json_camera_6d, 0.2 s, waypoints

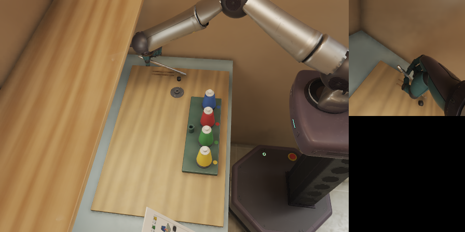R -105 -233 1217, 2 55 83, 12 -83 54, 1, tips 17 35 106, 19 57 108, 7 45 62, -10 43 56, -22 42 51. Base. Camera 1758, -5 -55 -83
{"arm": {"position": [-0.105, -0.233, 1.217], "rotation": [-0.992, -0.091, 0.086, 0.124, -0.830, 0.545], "gripper": 0.001, "thumb": [0.017, 0.035, 0.106], "index": [0.019, 0.057, 0.108], "middle": [0.007, 0.045, 0.062], "ring": [-0.010, 0.043, 0.056], "little": [-0.022, 0.042, 0.051]}, "base": [0.000, 0.000, 0.000]}

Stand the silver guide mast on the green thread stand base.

{"arm": {"position": [-0.095, -0.244, 1.199], "rotation": [-0.990, -0.144, 0.003, 0.123, -0.833, 0.539], "gripper": 0.000, "thumb": [0.018, 0.040, 0.104], "index": [0.020, 0.051, 0.105], "middle": [0.007, 0.045, 0.062], "ring": [-0.011, 0.042, 0.056], "little": [-0.021, 0.041, 0.051]}, "base": [0.000, 0.000, 0.000]}
